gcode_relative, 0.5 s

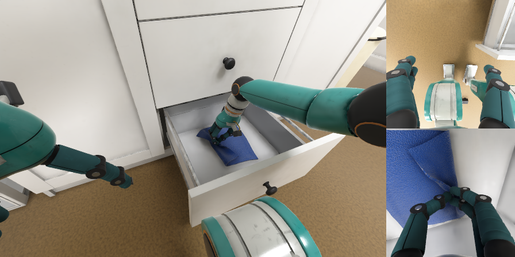R 506 -274 141, 7 21 -98, 9 97 22, 0, tips 0 -7 144, 12 7 145, -12 4 144. L 298 95 415, 0 0 -100, -1 -100 0, 126, tips 0 75 145, 12 -74 147, -12 -74 147. Camera 164 -30 626, 65 -26 -72, -37 -93 0

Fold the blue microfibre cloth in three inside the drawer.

T1 G91 G1 X5.1 Y37.1 Z-14.7 A-9.8 B3.2 C-0.7 S0.0
